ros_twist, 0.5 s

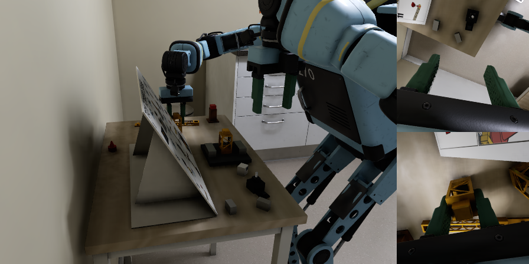R 492 -225 54, 1 0 -100, 100 1 1, 33. L 363 223 250, 0 1 -100, -98 -17 0, 66. Base. Camera 668 781 456, -23 -89 -40, -97 25 1

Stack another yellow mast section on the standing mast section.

right_twist: {linear: {x: -0.087, y: 0.111, z: 0.113}, angular: {x: -0.01, y: 0.00, z: 0.99}}
right_gripper: {position: 0.001}
left_twist: {linear: {x: 0.000, y: 0.000, z: 0.000}, angular: {x: 0.00, y: 0.00, z: 0.00}}
left_gripper: {position: 0.066}
cmd_vel: {linear: {x: 0.000, y: 0.000}, angular: {z: 0.000}}
